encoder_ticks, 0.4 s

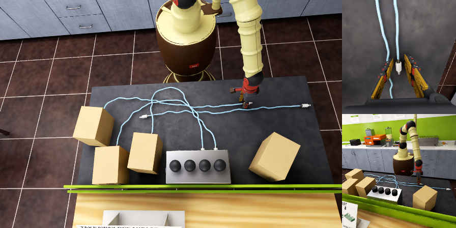R joints -21 22 43 90 7 24 -66, 521 204 22, 0 5 -100, -99 16 0, 36. Torso joints 259. Base. Camera 940 -188 1148, -38 -2 -93, 22 97 -11
1808,2298,2534,3067,2125,2325,1300,36,259,0,0,2048

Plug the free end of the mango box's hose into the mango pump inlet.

1808,2300,2535,3066,2125,2324,1300,0,259,0,0,2048
